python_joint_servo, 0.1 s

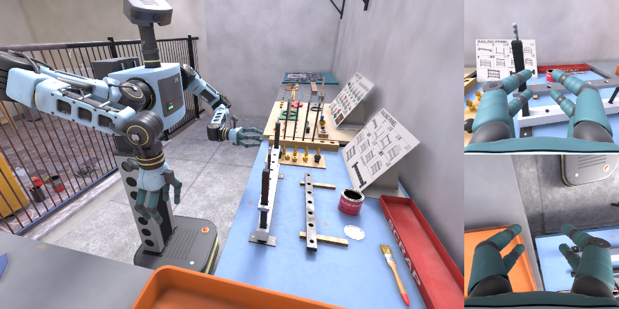R joints 43 126 -58 129 105 -67 -71, 272 -459 222, 0 1 -100, 18 98 1, 59, tips 19 -38 131, 19 37 131, -19 37 131, -19 -37 131. L joints 39 38 -90 122 128 74 5, 472 36 213, 98 -21 0, -21 -98 0, 29, tips 19 22 131, 19 -22 131, -19 -22 131, -19 22 131. Torso joints 692. Base. Camera 557 -865 618, -20 86 -47, 98 21 -3
right.servo_j([0.751, 2.191, -1.016, 2.258, 1.835, -1.177, -1.245])
right.gripper.move(0.059)
right.move_thumb(0.019, -0.038, 0.131)
right.move_index(0.019, 0.037, 0.131)
right.move_middle(-0.019, 0.037, 0.131)
right.move_ring(-0.019, -0.037, 0.131)
left.servo_j([0.683, 0.665, -1.570, 2.129, 2.229, 1.293, 0.084])
left.gripper.move(0.029)
left.move_thumb(0.019, 0.022, 0.131)
left.move_index(0.019, -0.022, 0.131)
left.move_middle(-0.019, -0.022, 0.131)
left.move_ring(-0.019, 0.022, 0.131)
torso.move(0.692)
base.move(0.000, 0.000, 0.000)

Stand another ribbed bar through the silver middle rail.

right.servo_j([0.752, 2.193, -1.013, 2.258, 1.836, -1.180, -1.245])
right.move_index(0.019, 0.038, 0.131)
right.move_middle(-0.019, 0.038, 0.131)
right.move_ring(-0.019, -0.038, 0.131)
left.servo_j([0.648, 0.894, -1.538, 2.219, 2.203, 1.352, 0.179])
left.gripper.move(0.030)
left.move_thumb(0.019, 0.023, 0.131)
left.move_index(0.019, -0.023, 0.131)
left.move_ring(-0.019, 0.023, 0.131)
torso.move(0.691)
